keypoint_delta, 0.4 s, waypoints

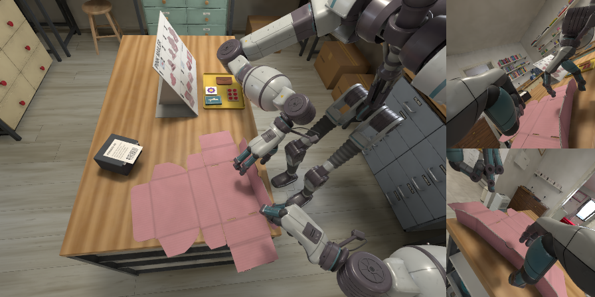R 151 686 398, -17 98 -10, -85 -19 -49, 83, tips 21 6 153, 30 109 155, 6 109 155. L 160 609 196, -53 74 41, 58 67 -46, 0, tips 30 -54 100, 26 -60 154, 8 -54 93. Base. Camera 1574, 5 83 56, 100 -6 0

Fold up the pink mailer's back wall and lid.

R494453519504498504503503504t500500500i500500500m500500500 L500500500t500500500i500500500m500500500 B500500500
